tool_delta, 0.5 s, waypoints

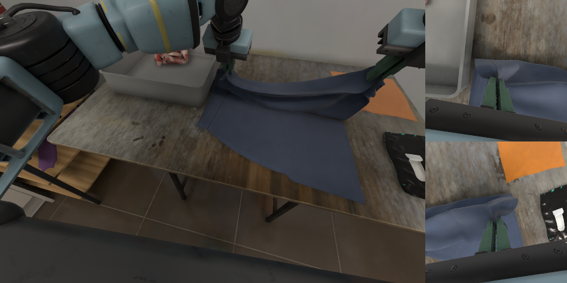R 359 205 325, 12 93 36, 95 0 -31, 5. L 49 274 466, 13 93 35, 93 0 -35, 4. Base. Head 9 54. Camera 1175, 0 81 58, 100 0 0

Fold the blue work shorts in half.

R475501504500500500499 L484500502500500500499 B500500500 E501500
